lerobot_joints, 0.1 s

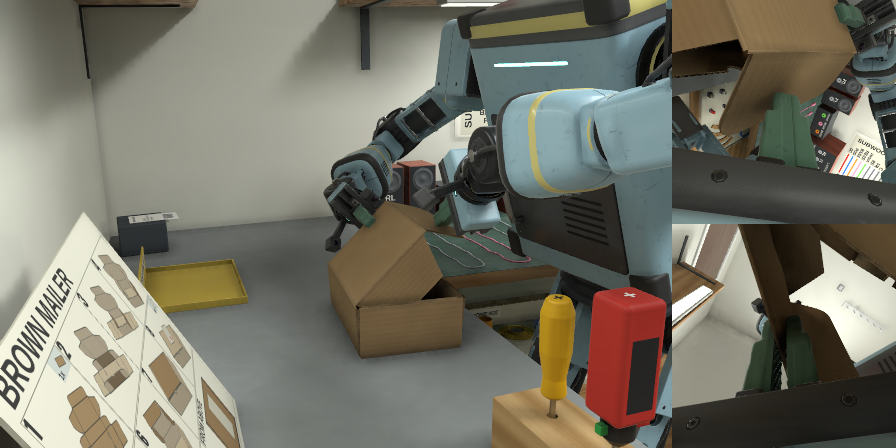R joints 24 68 -43 120 -18 38 20, 328 -156 971, 15 99 -2, -70 10 -70, 7. L joints 105 45 -108 138 74 -22 89, 278 -4 1008, -7 -82 -57, -5 -56 82, 0. Torso joints 477. Base. Camera 753 798 1230, -34 -91 -24, -93 36 -3
{"right_j1.pos": 24.5, "right_j2.pos": 67.9, "right_j3.pos": -43.4, "right_j4.pos": 120.1, "right_j5.pos": -18.2, "right_j6.pos": 38.1, "right_j7.pos": 20.1, "right_grip.pos": 6, "left_j1.pos": 104.8, "left_j2.pos": 44.8, "left_j3.pos": -108.5, "left_j4.pos": 137.9, "left_j5.pos": 74.3, "left_j6.pos": -22.4, "left_j7.pos": 89.4, "left_grip.pos": 0, "t1.pos": 476.9, "forward.pos": 0.0, "left.pos": 0.0, "turn_left.pos": 0.0}

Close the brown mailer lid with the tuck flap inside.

{"right_j1.pos": 23.3, "right_j2.pos": 67.3, "right_j3.pos": -42.9, "right_j4.pos": 119.7, "right_j5.pos": -17.6, "right_j6.pos": 38.8, "right_j7.pos": 18.3, "right_grip.pos": 4, "left_j1.pos": 103.8, "left_j2.pos": 43.5, "left_j3.pos": -111.1, "left_j4.pos": 134.9, "left_j5.pos": 74.9, "left_j6.pos": -20.4, "left_j7.pos": 86.5, "left_grip.pos": 0, "t1.pos": 477.9, "forward.pos": -0.1, "left.pos": 0.1, "turn_left.pos": 0.0}
